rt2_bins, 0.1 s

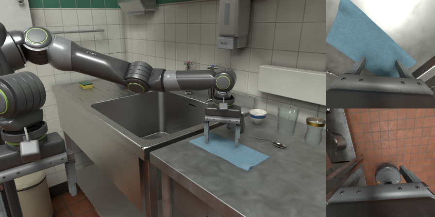R 593 94 992, 0 0 -100, 0 -100 0, 110. L 534 668 918, 0 -1 -100, -81 -58 0, 88. Camera 1058 48 1307, -77 55 -32, 59 80 -3

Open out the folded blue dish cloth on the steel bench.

0 128 128 128 128 128 128 0 131 132 133 122 119 149 81
